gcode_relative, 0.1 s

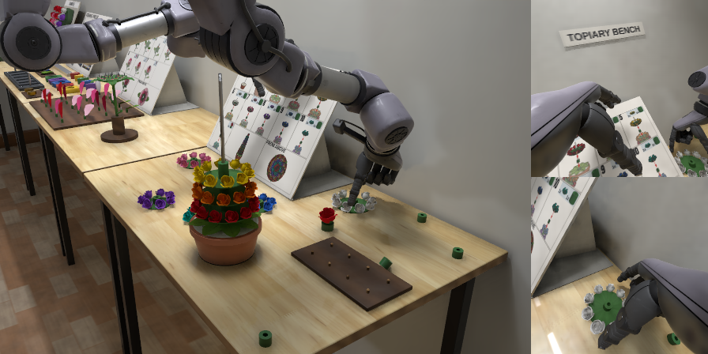R 528 -89 39, -15 22 -96, 88 48 -2, 66, tips 15 -9 124, 25 101 125, 5 44 74, -11 40 66, -27 38 59. L 462 115 256, 45 -49 -75, -82 11 -56, 96, tips 15 12 123, 26 -105 124, 5 -106 125, -16 -106 122, -40 -102 103. Base. Camera -151 -764 468, 50 77 -39, 84 -55 0

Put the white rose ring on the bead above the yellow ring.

T1 G91 G1 X0.7 Y0.3 Z-2.5 A0.0 B0.0 C0.0 S66.1
